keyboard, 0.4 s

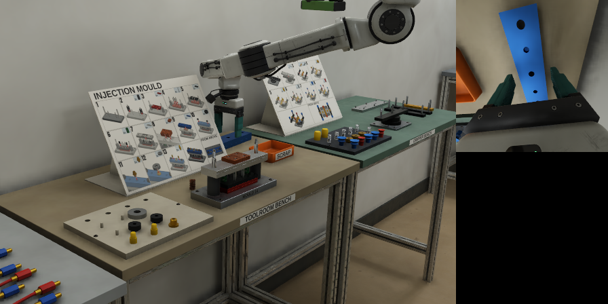R 11 523 1926, 0 100 0, -81 0 59, 74. Base. Camera 570, 1 30 96, 100 -2 0

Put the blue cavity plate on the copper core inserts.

> a1 f23 x29
